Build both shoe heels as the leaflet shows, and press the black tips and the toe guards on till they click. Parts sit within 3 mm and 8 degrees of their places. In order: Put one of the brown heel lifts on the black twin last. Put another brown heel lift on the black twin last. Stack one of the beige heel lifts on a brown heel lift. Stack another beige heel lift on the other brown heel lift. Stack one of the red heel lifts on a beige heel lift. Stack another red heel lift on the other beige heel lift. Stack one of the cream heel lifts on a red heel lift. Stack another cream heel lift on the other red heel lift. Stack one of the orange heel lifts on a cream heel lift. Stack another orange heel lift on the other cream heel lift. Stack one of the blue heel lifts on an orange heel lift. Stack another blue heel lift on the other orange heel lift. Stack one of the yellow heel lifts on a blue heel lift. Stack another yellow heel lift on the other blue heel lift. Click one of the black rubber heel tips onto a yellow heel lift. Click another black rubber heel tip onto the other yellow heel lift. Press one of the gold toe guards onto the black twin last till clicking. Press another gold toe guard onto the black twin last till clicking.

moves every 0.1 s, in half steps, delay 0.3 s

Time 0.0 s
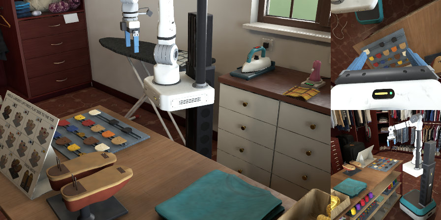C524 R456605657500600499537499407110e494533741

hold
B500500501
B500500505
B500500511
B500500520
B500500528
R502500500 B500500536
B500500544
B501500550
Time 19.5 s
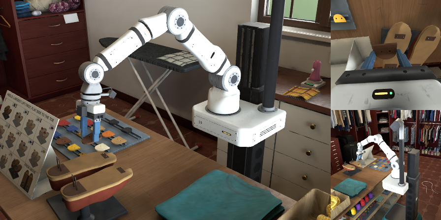C524 R424653533491598481571493430059e501563599

R425492422493516516500
R443496445493514514500
R464498470495508510500
R485498487496504506500
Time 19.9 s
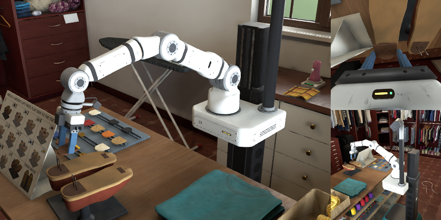C524 R408650512478596482562499422059e493583584

R496498498
hold
hold
hold
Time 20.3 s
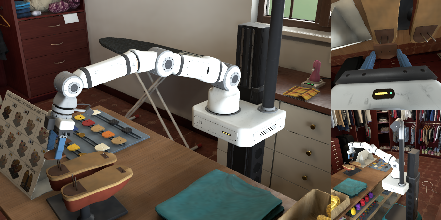C524 R402650506472594481558500418059e489597579

hold
R502502504
R504506506
R504508508
R504508504
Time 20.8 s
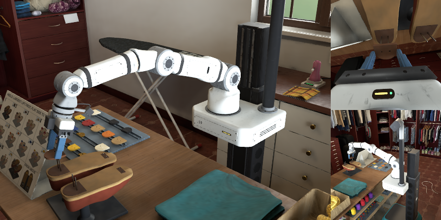C524 R402650507472594480558500418059e489596579

R502510502500498500500
R500512500
R500510500
R500510500
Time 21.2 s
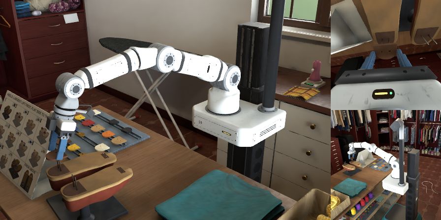C524 R403652508472594480558500418059e490594580

R502510500
R500512502
R500512500
R500510500
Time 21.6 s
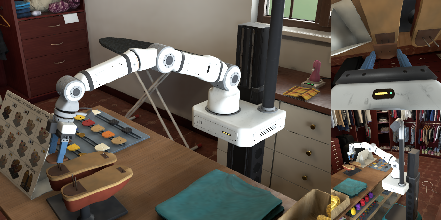C524 R403654507472594480558500419059e489594580

R500510500
R500512500
R500512502
R500512502
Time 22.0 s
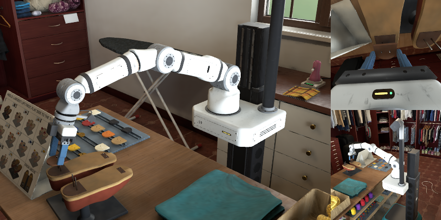C524 R403656507472594480558500419059e489594580

R500510500
R500510500
R500510500
R502510500
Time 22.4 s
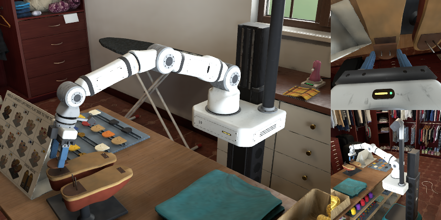C524 R403659508472594480558500419059e489594580

R502510500
R500512500
R500512502
R500510502
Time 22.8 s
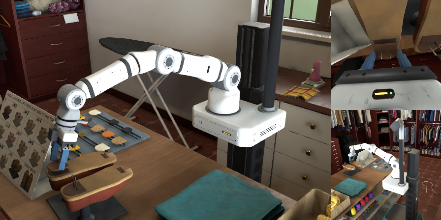C524 R403661507472594480558500419059e489595579

R500508500
R500510500
R500508500
hold
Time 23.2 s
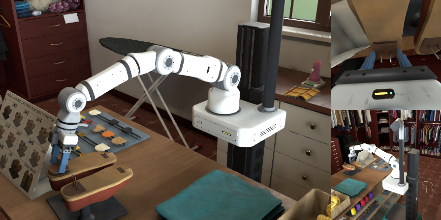C524 R403664508472594480558500419059e489595579

hold
hold
R500500500500500500514
hold
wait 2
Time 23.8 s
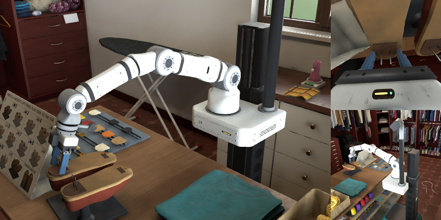C524 R403665508472594480558500419059e489596579

hold
hold
R502492502
R506474506
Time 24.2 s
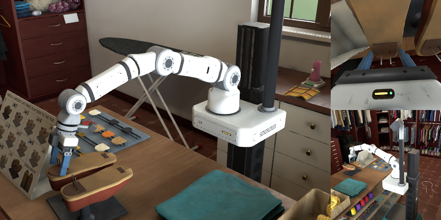C524 R403665507472594480558500419073e489596579

R515454519
R535442544502502498500
R552444571506504492500
R565456592511504487500
R570476604515506483500
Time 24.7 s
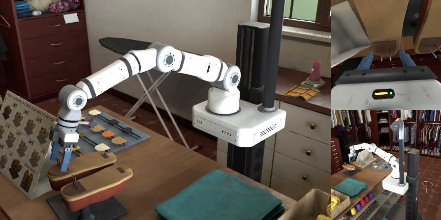C524 R404661509472594480558500419073e490591581

R567492612515506481500
R559502617513506481500
R549512619509502483500
R539520620503500484500
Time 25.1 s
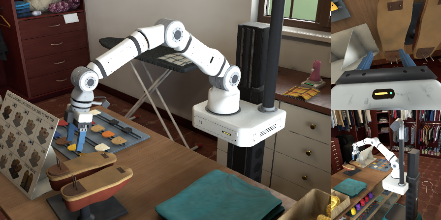C524 R417652526478597487556501417073e498571591

R525526621499498486500
R507532620497498488500
R491538615493496490500
R472542610492496494500
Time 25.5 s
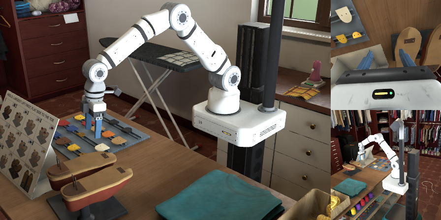C524 R427654551489599493554499416073e503559603

R456544603490498499500
R441546594488498503500
R427548586486496509500
R416548579489494513500
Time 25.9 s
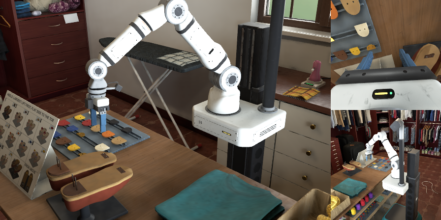C524 R426661574496599488556492418073e500556614

R410548571491494517500
R404546564491492521500
R397546558493492522500
R397544554495494522500
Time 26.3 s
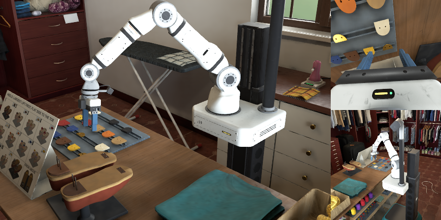C524 R411671593492597479559488420073e490562623

R404540544497494522500
R418534535497494520500
R437524524499496516500
R457514515501498512500
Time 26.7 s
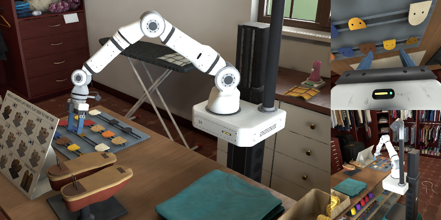C524 R391681605479594473564492424073e479574630

R480506505
R494500500
hold
hold
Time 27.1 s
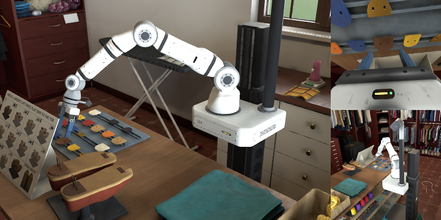C524 R377686611470591472567499426073e472583634

hold
R502514498
R502528498
R502536498498500500500
R500530498
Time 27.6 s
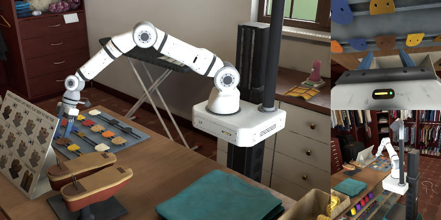C524 R376686611469591472567500426073e472583634

R502524500
R502516500
hold
hold
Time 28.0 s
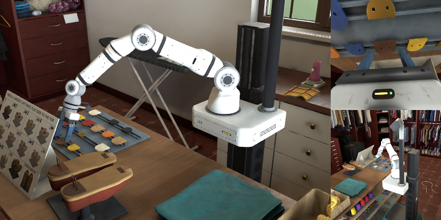C524 R376693611469590471567500426073e470587634

R500500500
hold
R500500500500500500460
R500498500500500500460
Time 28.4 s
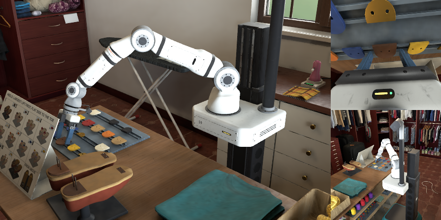C524 R376695611469590471567500426073e470588634

R500498500500500500460
R500500500500500500460
R500500500500500500460
R500500500500500500490
R500496500500500500490
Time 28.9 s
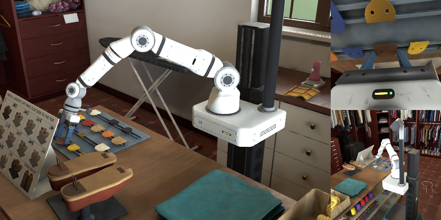C524 R376695611469590471567500426060e470588634

R502478498500500500490
R508452492
R524424473500496504500
R541408452500492506500
R556410433500488504500
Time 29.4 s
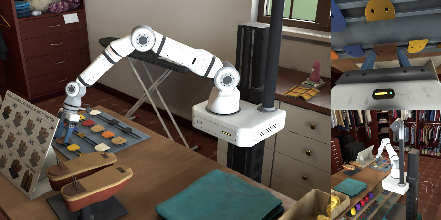C524 R376692611469590471567500426059e470587633

R563420420500484502500
R569436410498482502500
R570444402498482500500
R568452398500486496500
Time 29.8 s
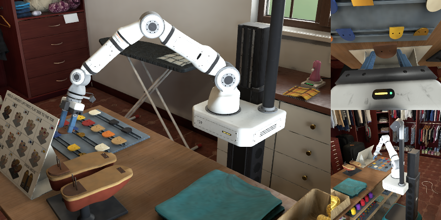C524 R386675600467589469572502430059e479573630

R566458394500490492500
R564464390501494488500
R560468386501496488500
R553470385503500488500
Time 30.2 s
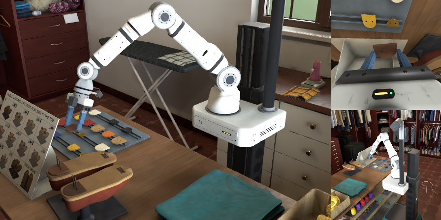C524 R400663579472590466579502439059e491562622

R551474383505502488500
R545478381505506490500
R539480380506508492500
R533482378508510496500
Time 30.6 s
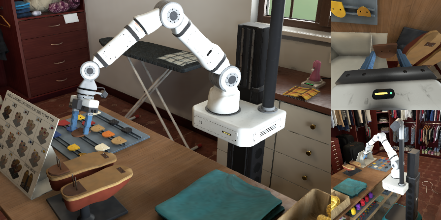C524 R412657556480592467580496440059e497559612

R529486376508512498500
R523488374506514502500
R517490373504516504500
R509490371500518508500
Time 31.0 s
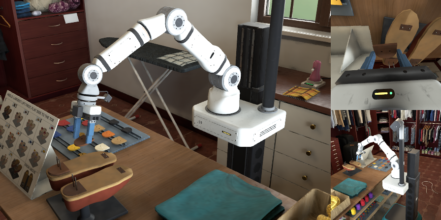C524 R420653530483595473576495435059e500564599

R505494372497518512500
R499496378493518514500
R498498388491516513500
R495500414491512511500
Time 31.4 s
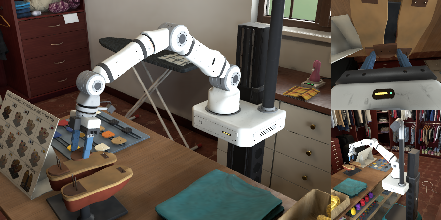C524 R423651504477595478567499426059e500575583

R495502442492508508500
R496500474494504506500
R500500492
hold
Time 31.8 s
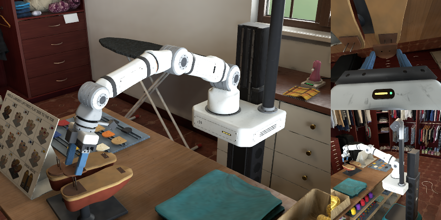C524 R423651483467592477559500419059e501593570

R500498500
hold
hold
hold
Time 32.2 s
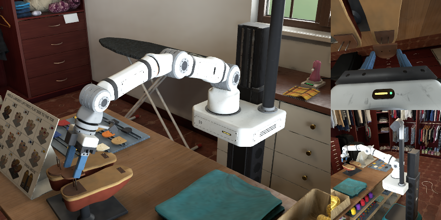C524 R422651481465591475558500419059e501596568

R498502500
R498506500500502500500
R498510502
R500510502
R500510500
